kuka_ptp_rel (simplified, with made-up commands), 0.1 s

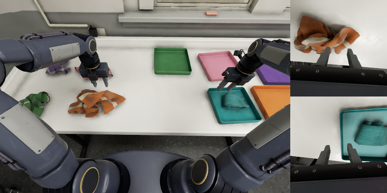R joints 21 22 -1 89 -12 66 -23, 448 -384 149, -1 14 -99, 9 -99 -14, 44. L joints -4 23 2 97 -23 63 18, 462 218 162, 0 -1 -100, 1 -100 1, 44. Torso joints 530. Base. Head 0 56. Camera 43 3 681, 56 0 -83, 0 -100 0

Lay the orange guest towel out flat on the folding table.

R: PTP_REL {A1 0.12, A2 0.05, A3 -0.01, A4 -0.07, A5 0.07, A6 0.01, A7 -0.16}
L: PTP_REL {A1 -0.13, A2 0.02, A3 0.02, A4 0.01, A5 -0.05, A6 0.04, A7 0.17}
SET_base({forward -0.2, left 4.3, turn_left 0.03})
